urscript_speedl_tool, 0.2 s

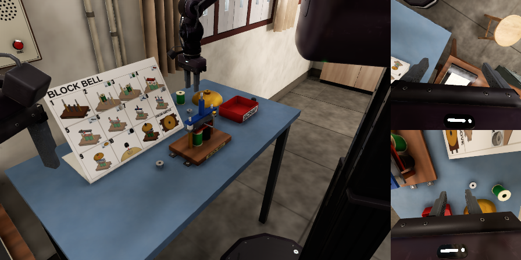R -14 402 911, 0 100 0, -67 0 74, 37. L -219 224 205, 0 100 0, -29 0 -96, 110. Base. Camera 1382, 0 56 83, 100 0 0

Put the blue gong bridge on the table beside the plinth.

speedl(in_tool([0.083, -0.151, -0.170, -0.01, -0.02, 1.03]), a=5) # right
rq_move(168) # right
speedl(in_tool([0.000, 0.000, 0.000, 0.00, 0.00, 0.00]), a=5) # left
rq_move(0) # left
set_base([0.000, 0.000, 0.00])
